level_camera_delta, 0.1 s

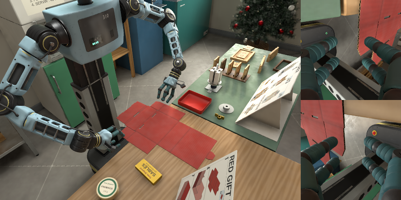R -204 749 608, 46 68 57, -43 74 -52, 37, tips 19 -27 131, 19 27 131, -19 27 131, -19 -27 131. L 30 748 891, -47 68 -56, -43 -73 -53, 38, tips 19 27 131, 19 -27 131, -19 -27 131, -19 27 131. Base. Camera 1578, -4 65 76, 100 6 0

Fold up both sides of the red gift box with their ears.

R525505530501500499490t500506500i500495500m500495500r500505500 L475505471498500501490t500494500i500505500m500505500r500495500 B500500500
